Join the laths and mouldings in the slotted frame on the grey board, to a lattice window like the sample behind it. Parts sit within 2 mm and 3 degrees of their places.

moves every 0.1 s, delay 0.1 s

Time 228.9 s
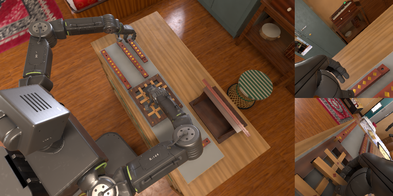C569 R502747349514599502444506583010t512527605i518550603m503550603r492534555l482533550e532661272 L474721428500600500417500444022t512478605i519443605m505444605r492466555l483467550e384664389

R499501498499500498500
R498502500
hold
R498501500499500499500
R499500499
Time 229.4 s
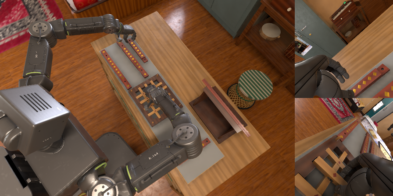C569 R502748349515599500444508583010t512527605i518550603m503550603r492534555l482533550e531661273 L474721428500600500417500444022t512478605i519443605m505444605r492466555l483467550e384664389

hold
hold
R498501498498498504500
R497503498496496507500
R497504498496497508500
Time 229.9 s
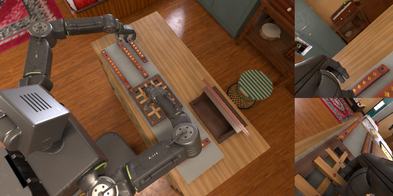C569 R502749349514599499444509582010t512527605i518550603m503550603r492534555l482533550e531661273 L474721428500600500417500444022t512478605i519443605m505444605r492466555l483467550e384664389

R498503498496498507500
R499502497498501505500
R500501496499503503500
R501500496499505502500
hold
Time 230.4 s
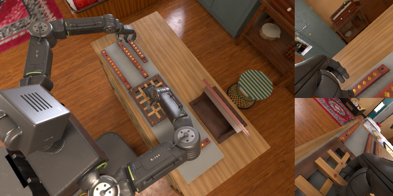C569 R501750349506600494443508582010t511527605i517550603m503550603r492534555l482533550e532667271 L474722428500600500417500444022t512478605i519443605m505444605r492466555l483467550e384664389

R501501498498502500500
R501502499497500499500
R501502499498499499500
hold
hold
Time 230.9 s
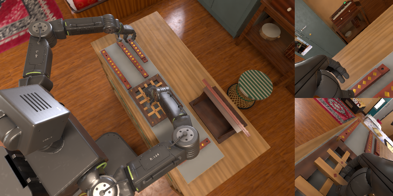C569 R502751349506599491444510582010t511528605i518551603m503551603r492534555l482533550e531668272 L474721428500600500417500444022t512478605i519443605m505444605r492466555l483467550e384664389

hold
R500502498
R501504498501500500500
R501506498
R501506498
hold
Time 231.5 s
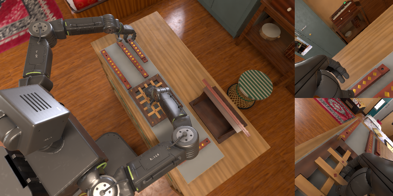C569 R502752349505600492444510582010t511528605i518551603m503551603r492534555l482533550e531669272 L474721428500600500417500444022t512478605i519443605m505444605r492466555l483467550e384664389

hold
hold
R501500498
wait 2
Rt501504499i500498499m500498499
R501500497t499500500i500499500m500499500
Rt500499500i500501500m500501500
Rt500498500i500501500m500502500
Rt500497500i500502500m500502500
hold
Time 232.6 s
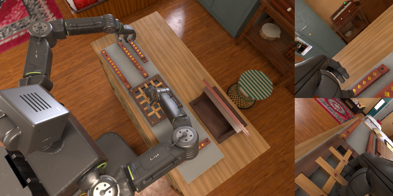C569 R502753349506600492444510582013t511527605i518553604m503553604r492534555l482533550e531670272 L474721428500600500417500444022t512478605i519443605m505444605r492466555l483467550e384664389

Rm500501500
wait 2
R501499498m499501500
R501497498
R501494499i499500500
R500486500501500501500
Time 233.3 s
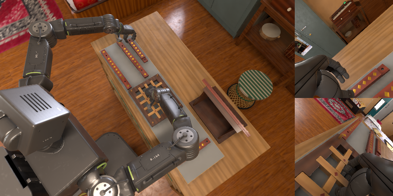C569 R502753348506600492444510582018t511525605i518555604m503555604r492534555l482533550e532670272 L474721428500600500417500444022t512478605i519443605m505444605r492466555l483467550e384664389

R500475500503500503500m500499500e505489492
R507466491505501504500i500499500e511485480
R518462475507501505500t501498500i501500500e519484459
R530469456506500504500t501497500i502501501m502501501e523488440
R538483439
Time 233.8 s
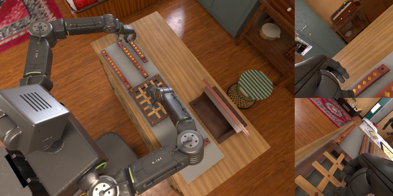C569 R504743346502600497444504583018t511524605i517555604m503554604r492534555l482533550e535664265 L474721428500600500417500444022t512478605i519443605m505444605r492466555l483467550e384664389

R543494431501500501500t501499500i502501501m502502501
R547499430
R549500430e503508426
R551500429e497507429
R551500429i500501500e493503435
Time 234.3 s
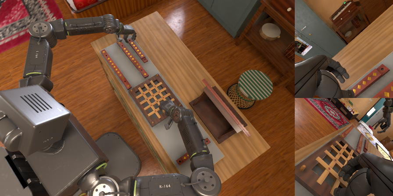C569 R522739320500600501444500583022t512522605i520556605m505556605r492534555l482533550e541665234 L474721427500600500417500444022t512478605i519443605m505444605r492466555l483467550e384664389

R551502428e489504440
R551503430e487505448
R551503433e486503455
R549507436499501500500e488504467
R545513439e489505474
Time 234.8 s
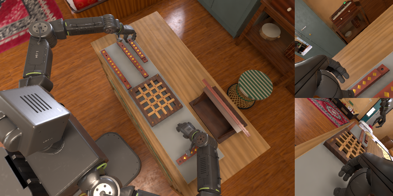C569 R544739292500600501444500583022t512522605i520557605m505556605r492534555l482533550e537666209 L474721427500600500417500444022t512478605i519443605m505444605r492466555l483467550e384664389

R537519450
R525525466
R513523482
R505515493
hold
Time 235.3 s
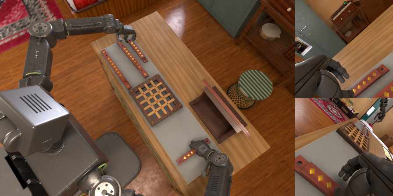C569 R558747274500600500445500583022t512522605i520557605m505556605r492534555l482533550e534669203 L474721427500600500417500444022t512478605i519443605m505444605r492466555l483467550e385664389

hold
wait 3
R499499500
R499499501
hold
hold
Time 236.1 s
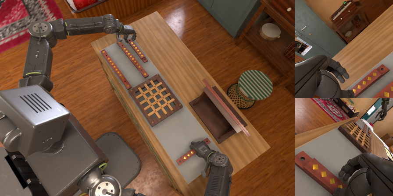C569 R559748273500600500445500583022t512522605i520557605m505556605r492534555l482533550e534670203 L474721427500600500417500444022t512478605i519443605m505444605r492466555l483467550e385664389

hold
R499504500t500497500i500503500m500503500
R498509500501499500500t500491500i500508500m500509500
R498513500i500508500
R499513500
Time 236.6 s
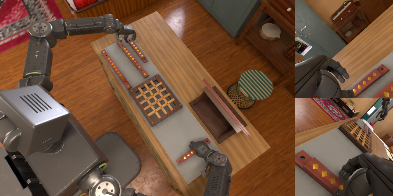C569 R559750273500600500445500583032t512517605i520562605m505562605r492534555l482533550e535671204 L474721427500600500417500444022t512478605i519443605m505444605r492466555l483467550e385664389

R500510500
R500507500
R499504500
hold
hold
